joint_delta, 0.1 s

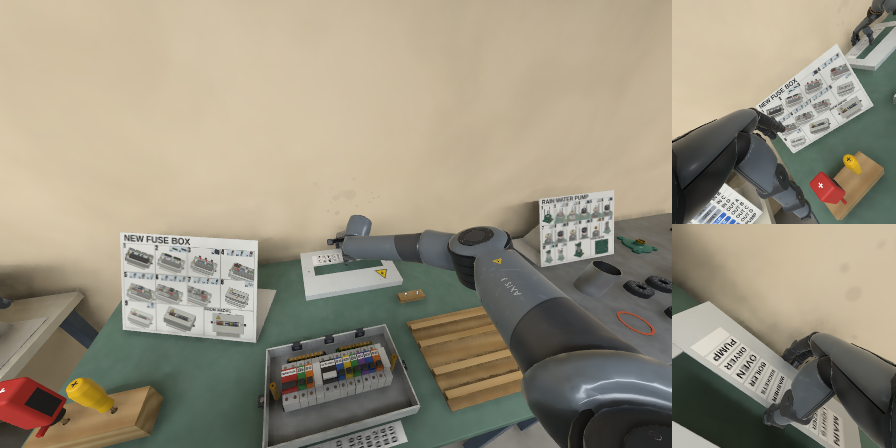R joints 73 43 -97 63 60 -35 62, 765 -212 908, 0 0 -100, 100 -3 0, 70, tips 17 4 124, 28 90 125, 6 91 125, -17 91 121. L joints -21 74 49 122 91 -84 2, 431 465 1196, 0 0 -100, -97 26 0, 96, tips 17 13 122, 29 -106 123, 6 -107 125, -18 -107 121. Torso joints 726. Base. Head -14 34. Camera 137 -22 1499, 80 -20 -56, -25 -97 0

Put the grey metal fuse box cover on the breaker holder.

R505505500510510493487485t503540494i498477499m500487499r500494500 L499498502501500499499500t500500500i500500500m500500500 B500500500 E500500
